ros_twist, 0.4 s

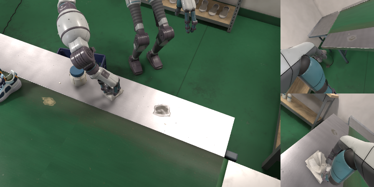R 824 -574 838, 1 -1 -100, 66 76 0, 14, tips 21 34 153, 23 82 155, 9 55 88. L 673 -118 1052, 0 0 -100, -100 0 0, 119, tips 22 14 152, 30 -130 154, 6 -130 154. Camera 1678 -797 1997, -55 25 -80, 37 93 4

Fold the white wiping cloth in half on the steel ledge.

right_twist: {linear: {x: -0.013, y: 0.014, z: 0.005}, angular: {x: 0.03, y: -0.01, z: 0.00}}
right_gripper: {position: 0.016}
right_thumb: {thumb_x: 0.000, thumb_y: 0.000, thumb_z: 0.000}
right_index: {index_x: 0.000, index_y: 0.000, index_z: 0.000}
right_middle: {middle_x: 0.000, middle_y: 0.000, middle_z: 0.007}
left_twist: {linear: {x: 0.000, y: 0.000, z: 0.000}, angular: {x: 0.00, y: 0.00, z: 0.00}}
left_gripper: {position: 0.119}
left_thumb: {thumb_x: 0.000, thumb_y: 0.000, thumb_z: 0.000}
left_index: {index_x: 0.000, index_y: 0.000, index_z: 0.000}
left_middle: {middle_x: 0.000, middle_y: 0.000, middle_z: 0.000}
